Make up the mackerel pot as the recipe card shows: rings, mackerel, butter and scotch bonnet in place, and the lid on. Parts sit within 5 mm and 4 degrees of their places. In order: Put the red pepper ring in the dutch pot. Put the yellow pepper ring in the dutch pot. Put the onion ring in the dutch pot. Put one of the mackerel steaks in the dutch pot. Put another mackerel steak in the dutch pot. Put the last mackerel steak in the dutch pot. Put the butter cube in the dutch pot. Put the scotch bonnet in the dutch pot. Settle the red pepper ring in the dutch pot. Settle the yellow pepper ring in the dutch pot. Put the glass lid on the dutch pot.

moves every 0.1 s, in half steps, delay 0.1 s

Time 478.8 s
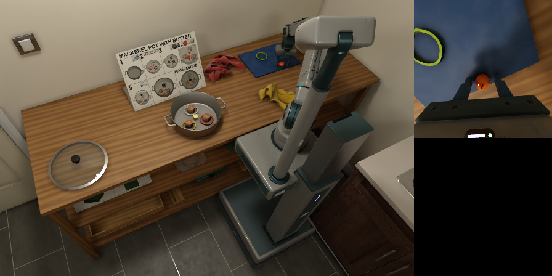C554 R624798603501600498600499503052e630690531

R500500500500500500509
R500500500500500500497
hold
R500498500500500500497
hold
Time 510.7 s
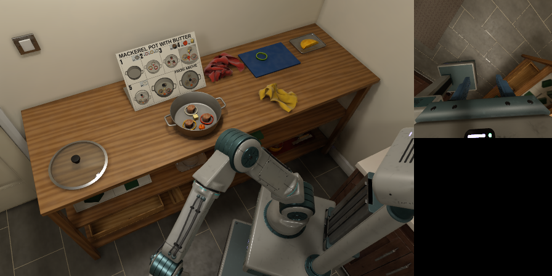C554 R483765297500600503404499528059e527663359

B502500514
R499500503 B501500507
B505500502
B514500502
B527500503
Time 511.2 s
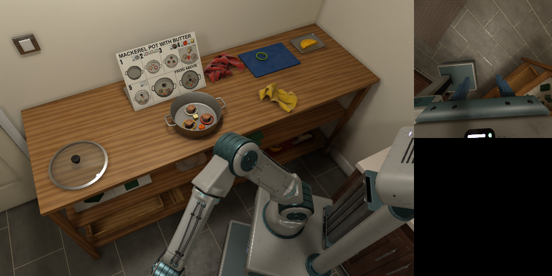C554 R482765294499600503403499525059e524663358

B538500505
B548500506
B556500508
B562501509
R498500501 B565501510
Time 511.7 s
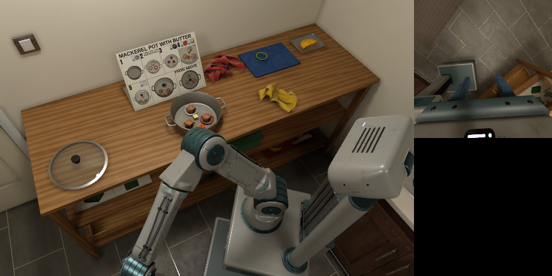C554 R461765297499600503403499523059e505663361

B566501510
B565501508
B561501508
B555500507
B548500506
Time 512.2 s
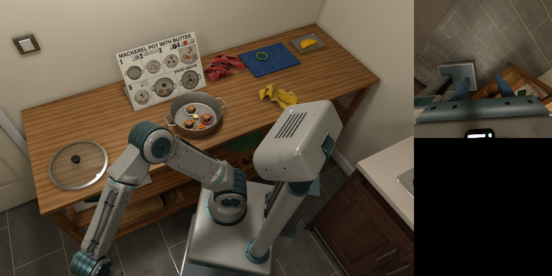C554 R427765301500600503402499519059e466663366

B539500506
B527500505
B515500502
hold
hold
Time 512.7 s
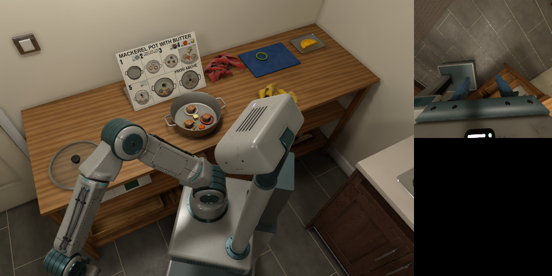C554 R415765302500600502402499518059e453663368

hold
hold
hold
R494498516
R489496534
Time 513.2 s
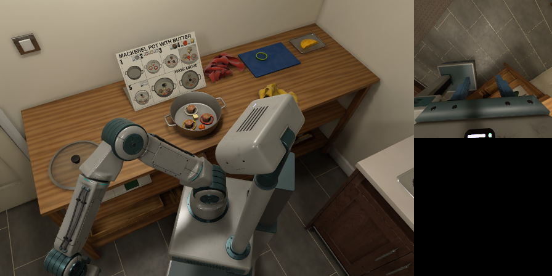C554 R416765302499600503402499518059e453663368

R485496553500502500500
R479498565500506500500
R472498579500510500500
R466498590500514500500
R462498594500518500500
